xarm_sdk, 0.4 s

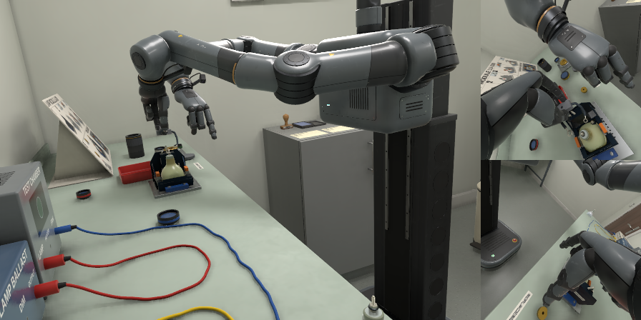R 467 -246 121, 0 0 -100, -9 100 0, 71, tips 17 -13 122, 29 105 124, 6 44 75, -13 40 66. L 582 -220 159, -1 0 -100, 9 100 0, 15, tips 16 -31 123, 25 -62 126, 6 -62 124, -14 -43 57. Base. Camera 794 788 322, -38 -89 -26, -90 42 -10
right.set_servo_cartesian([467.2, -245.9, 121.2, -179.7, 0.0, -174.6])
right.set_gripper_position(628)
right.move_thumb(16.8, -12.6, 121.9)
right.move_index(29.0, 105.4, 123.7)
right.move_middle(5.6, 44.1, 75.1)
right.move_ring(-13.1, 40.2, 66.3)
left.set_servo_cartesian([582.3, -220.4, 158.8, 179.8, -0.4, 174.8])
left.set_gripper_position(130)
left.move_thumb(16.3, -30.7, 123.2)
left.move_index(24.8, -61.5, 125.5)
left.move_middle(5.6, -62.1, 124.4)
left.move_ring(-13.6, -43.0, 57.1)
base.move(0.0, 0.0, 0.0)

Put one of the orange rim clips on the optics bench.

right.set_servo_cartesian([487.8, -220.3, 117.1, -180.5, 5.1, -181.5])
right.set_gripper_position(448)
right.move_thumb(16.8, 2.1, 123.3)
right.move_index(27.8, 90.5, 124.8)
right.move_middle(5.6, 44.1, 74.9)
right.move_ring(-13.2, 40.2, 66.4)
left.set_servo_cartesian([583.3, -157.7, 198.4, 179.8, -0.2, 177.7])
left.set_gripper_position(4)
left.move_thumb(19.0, -49.5, 117.2)
left.move_index(23.8, -51.0, 121.7)
left.move_middle(5.6, -54.9, 121.0)
left.move_ring(-13.4, -42.5, 57.6)
